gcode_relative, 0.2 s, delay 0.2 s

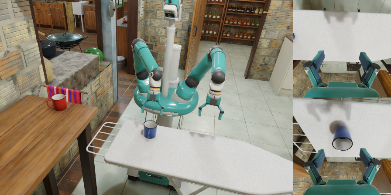R 546 -3 1014, 34 2 -94, -9 100 -1, 96. L 546 322 1059, 18 -1 -98, 1 100 -1, 96. Camera 1598 198 1737, -85 -19 -50, -24 97 5

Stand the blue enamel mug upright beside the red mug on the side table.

T1 G91 G1 X7.7 Y3.7 Z-18.7
